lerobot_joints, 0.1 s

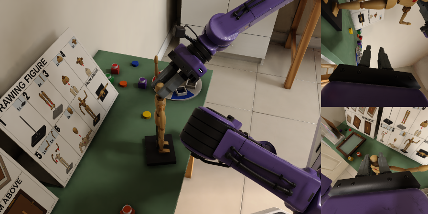R joints 153 5 39 102 33 -13 125, 534 104 267, 45 69 -57, 84 -54 1, 25. L joints 104 1 44 125 -65 150 151, 452 -6 103, 98 -16 14, -17 -22 96, 24. Torso joints 605. Base. Camera 241 639 807, 34 -62 -71, -88 -48 0
{"right_j1.pos": 153.4, "right_j2.pos": 5.1, "right_j3.pos": 39.3, "right_j4.pos": 101.8, "right_j5.pos": 32.7, "right_j6.pos": -13.0, "right_j7.pos": 124.6, "right_grip.pos": 27, "left_j1.pos": 104.3, "left_j2.pos": 0.8, "left_j3.pos": 43.5, "left_j4.pos": 124.9, "left_j5.pos": -64.7, "left_j6.pos": 149.9, "left_j7.pos": 151.0, "left_grip.pos": 26, "t1.pos": 604.6, "forward.pos": 0.0, "left.pos": 0.0, "turn_left.pos": 0.0}

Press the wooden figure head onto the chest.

{"right_j1.pos": 152.0, "right_j2.pos": 4.5, "right_j3.pos": 39.4, "right_j4.pos": 101.4, "right_j5.pos": 32.5, "right_j6.pos": -12.5, "right_j7.pos": 124.1, "right_grip.pos": 17, "left_j1.pos": 104.1, "left_j2.pos": 1.1, "left_j3.pos": 43.6, "left_j4.pos": 124.8, "left_j5.pos": -64.5, "left_j6.pos": 149.3, "left_j7.pos": 151.3, "left_grip.pos": 26, "t1.pos": 604.2, "forward.pos": 0.0, "left.pos": 0.0, "turn_left.pos": 0.0}
